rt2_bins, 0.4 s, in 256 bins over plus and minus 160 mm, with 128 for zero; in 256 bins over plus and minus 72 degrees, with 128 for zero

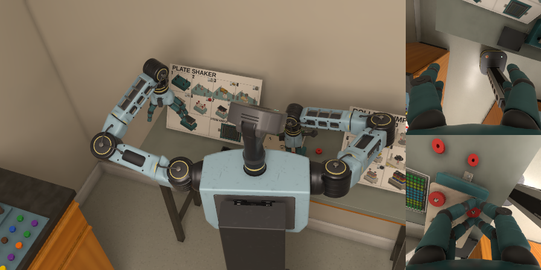R 400 -113 102, 0 0 -100, -99 -12 0, 0, tips 19 -1 129, 19 6 132, -19 4 131, -19 -2 129. L 379 347 345, 0 0 -100, 0 -100 0, 112, tips 19 66 131, 19 -66 131, -19 -66 131, -19 66 131. Base. Camera -830 -96 1638, 64 17 -75, 12 -99 -12

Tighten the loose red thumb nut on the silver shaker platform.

0 128 128 128 128 128 40 255 128 128 129 128 128 128 128 128 127 128 128 129 128 128 128 128 128 128 0 128 128 128 128 128 128 128 128 128 128 128 128 128 128 128
